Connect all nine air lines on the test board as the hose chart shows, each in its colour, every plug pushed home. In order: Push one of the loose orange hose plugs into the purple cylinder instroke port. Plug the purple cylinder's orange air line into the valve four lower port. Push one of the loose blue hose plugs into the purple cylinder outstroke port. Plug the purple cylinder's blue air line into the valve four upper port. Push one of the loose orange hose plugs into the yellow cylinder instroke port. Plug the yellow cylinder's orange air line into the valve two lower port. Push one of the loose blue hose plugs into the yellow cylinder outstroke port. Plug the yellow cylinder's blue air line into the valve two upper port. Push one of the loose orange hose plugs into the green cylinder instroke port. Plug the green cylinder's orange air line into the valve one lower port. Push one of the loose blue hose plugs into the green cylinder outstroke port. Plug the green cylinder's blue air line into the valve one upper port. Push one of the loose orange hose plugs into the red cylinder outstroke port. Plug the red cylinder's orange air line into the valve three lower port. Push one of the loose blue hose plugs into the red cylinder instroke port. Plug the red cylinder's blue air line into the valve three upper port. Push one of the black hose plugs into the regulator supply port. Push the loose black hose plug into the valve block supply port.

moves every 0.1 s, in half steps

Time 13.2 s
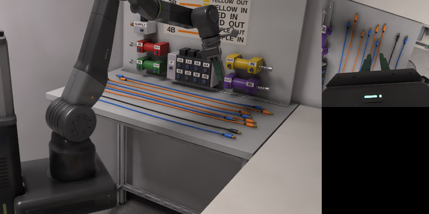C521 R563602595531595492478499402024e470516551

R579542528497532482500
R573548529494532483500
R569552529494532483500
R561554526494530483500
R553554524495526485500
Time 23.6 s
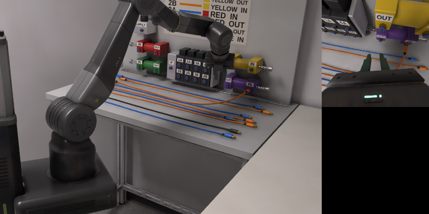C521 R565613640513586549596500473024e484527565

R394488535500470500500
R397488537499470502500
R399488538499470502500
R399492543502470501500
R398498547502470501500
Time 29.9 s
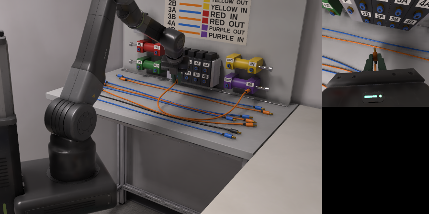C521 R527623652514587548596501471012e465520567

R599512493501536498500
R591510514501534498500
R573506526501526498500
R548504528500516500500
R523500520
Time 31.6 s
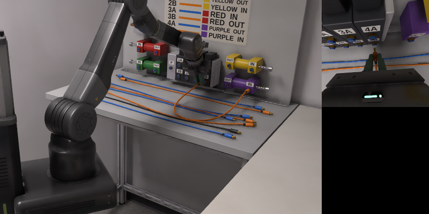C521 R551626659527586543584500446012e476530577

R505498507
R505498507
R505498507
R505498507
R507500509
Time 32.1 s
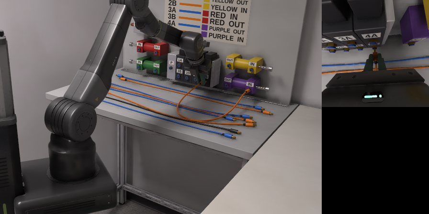C521 R552626661527586542584500446012e477532579

R507500509
R507500509500500500500
R507500511
R509502512
R510502515
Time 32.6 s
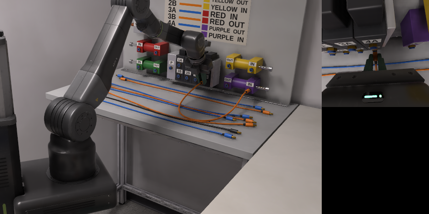C521 R553626663527587542584500446012e478533580

R507502511
hold
hold
R502502504
R500500500501500498514
R498500499501500498512
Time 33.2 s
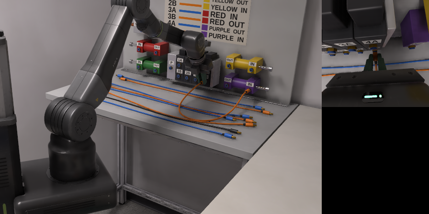C521 R553626663527587542584500446012e478533581

hold
hold
hold
hold
R498496496
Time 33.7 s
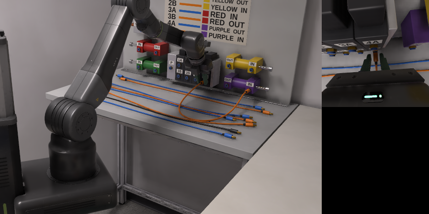C521 R553626663527587542584500446024e478533581

R496486491500502500500
R495472481500504500500
R499454467500512500500
R507442453500522500500
R522440443500530500500
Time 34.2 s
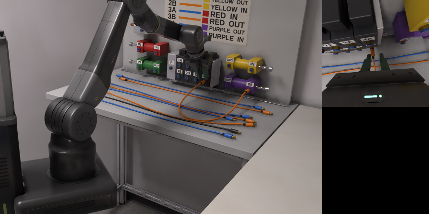C521 R553618657531587539579500438024e475528575

R536446438500534500500
R549456436500536500500
R557466434500538500500
R563476432500538500500
R566482434500538500507
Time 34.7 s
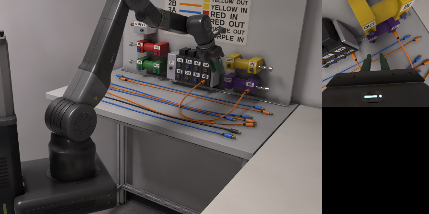C521 R567607640542587527554500416024e476525568

R571490435501538498500
R576500438499538497500
R578512446498536499500
R577520455500536500500
R578530462500538500500
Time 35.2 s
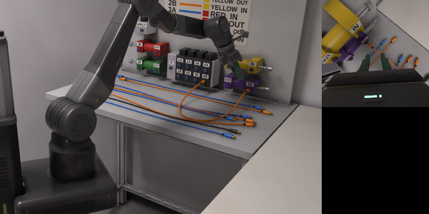C521 R588609625549587511521500402031e487531569

R577538468500538500500
R569546478500534500500
R560546484499528497500
R543538490499520497500
R526526495501512498500
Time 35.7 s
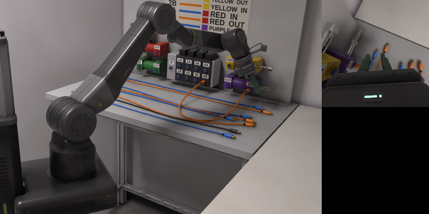C521 R605620620550587496493500400031e500545576

R511512497
hold
hold
R498498499500500500500
hold
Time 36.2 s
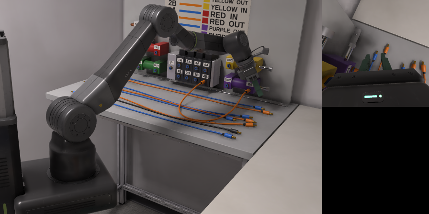C521 R607622620550587495490500400031e502547577

R500500500
R499516502500502500500
R498534503500504500500
R499540502500504500500
R500536500
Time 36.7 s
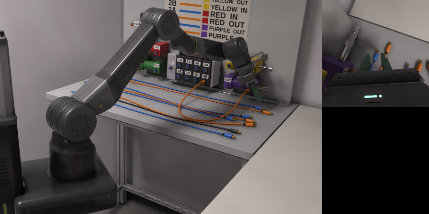C521 R607629620550587494488500401031e503549578

R502530501
R502526504
R501522503
R498518499
R498512499
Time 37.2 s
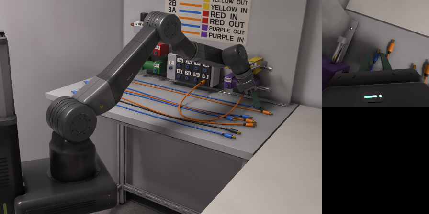C521 R608636621550587494488500401031e505553580

R498510499
R498508499
R498504499
hold
R498498499500500500469
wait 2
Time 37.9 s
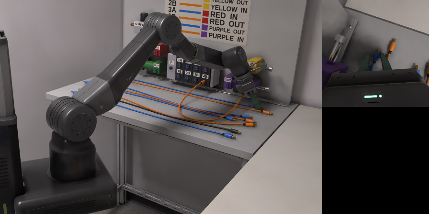C521 R607638622550587494488500401031e505553580

hold
hold
R499500497
R499498497
R497488494500498500500
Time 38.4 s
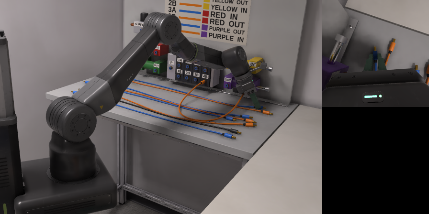C521 R607638622550587494488500401012e505553580

R491474488500494500500
R480456474500484500500
R468448463500476500500
R459448455500468500500
R448458454502464501500
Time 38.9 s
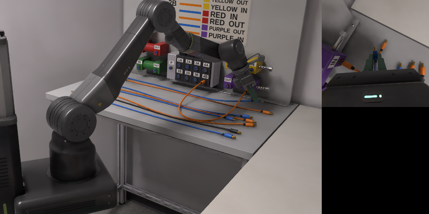C521 R601627614550586503506500400012e498540571

R439464462502464501500
R434468475500462500500
R430476496499462502500
R430482512499462502500
R432490530500462500500
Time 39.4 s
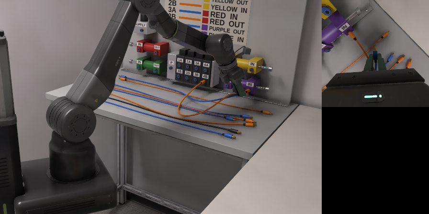C521 R584620610546586520540500408012e485525560

R436496541500464500500
R444502555499464502500
R454506566499462502500
R467508571502462501500
R481512572502462501500
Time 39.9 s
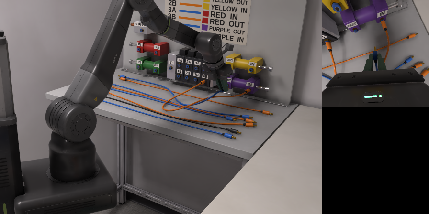C521 R571621626536587534569500428012e481525563

R497514572502466501500
R511516569500470500500
R515512553500480500500
R510506534502490501500
R505500515503496499500
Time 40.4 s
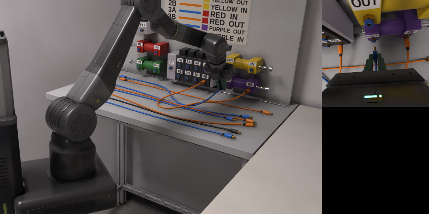C521 R572625642527587542584500446012e487532571

hold
hold
hold
hold
R502498501
R504498505
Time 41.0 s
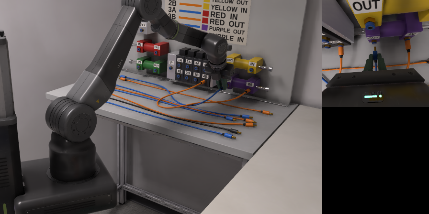C521 R573625643527586543584500446012e488533572

R507498509
R505498507
R505498507
R505498507
R507498511
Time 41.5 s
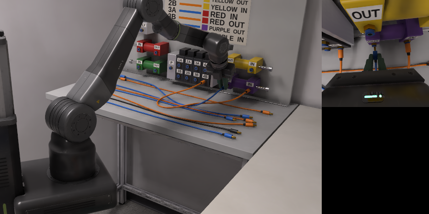C521 R574625645526587542584500446012e489534573

R508498514
R510498518
R513498521
R500500500501500498500
R498502499504500498500
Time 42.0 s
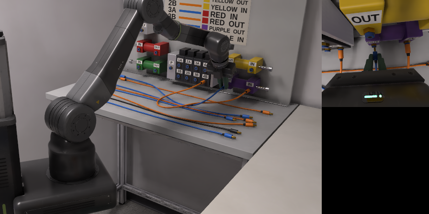C521 R574625645525588540584501446012e489535574

hold
hold
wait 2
R493494491502500497500
R487496483
R489496484
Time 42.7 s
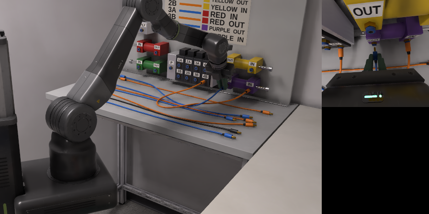C521 R573625644527586542584500446012e488533572

R495498493
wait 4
R499498497
hold
R500496496
hold
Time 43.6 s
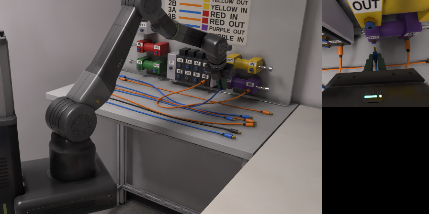C521 R573625643527586542584500446012e488532571

R499498497
hold
R498498499
R501498503503500499500
R502498508504500498500
R504498509504500498500
R506498510
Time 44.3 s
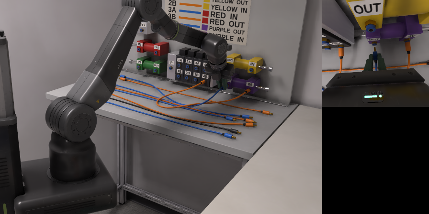C521 R573625644528585544584500446012e488533572

R507498509
R505498507
R505498507
R507500509
R507500509
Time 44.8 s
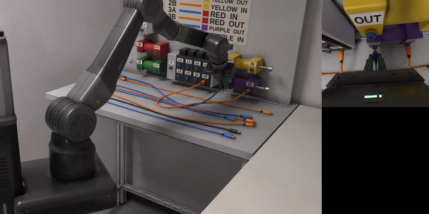C521 R575625647528585544584500446012e489535573

R507500509
R509500512
R511500513
R511500516
hold
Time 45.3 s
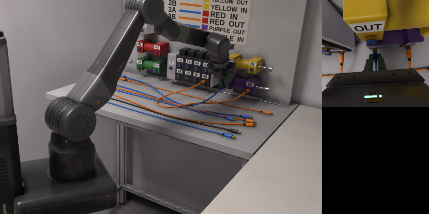C521 R576625648527586543584500446012e490536575

hold
hold
R504498505
R499498497505500496514
R499498497504500498512
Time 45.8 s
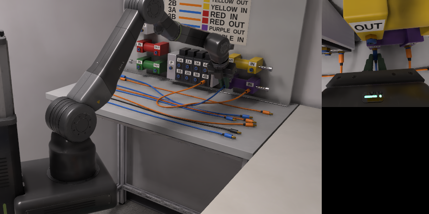C521 R576625648528585544584500446012e490536574

R499498497
hold
R498496496
R491486495
R482476492500498500500
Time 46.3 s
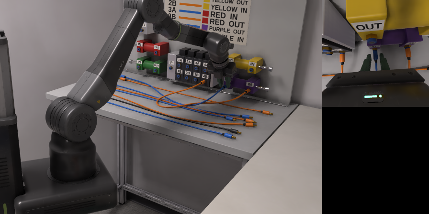C521 R575623648528585544584500446024e489535574

R461464496500492500500
R440456504500486500500
R420462518500482500500
R409474532500480500500
R403484543500478500500
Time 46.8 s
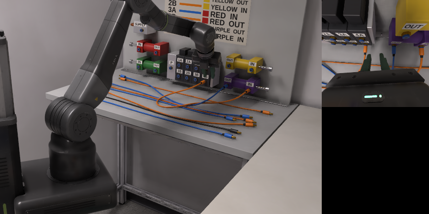C521 R556615653521585548591500459024e479527570

R403488547499478502500
R404492546499478502500
R403494543500476500500
R404494541500476500500
R405492539500478500500
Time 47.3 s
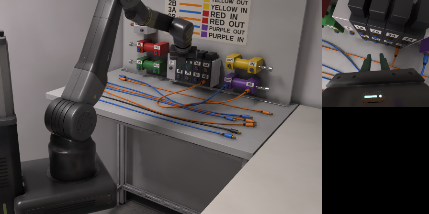C521 R530613665511586551598500480024e469524572

R405494539499478502500
R405496539499478502507
R405498539500476500500
R405500539500476500500
R406502545500478500500
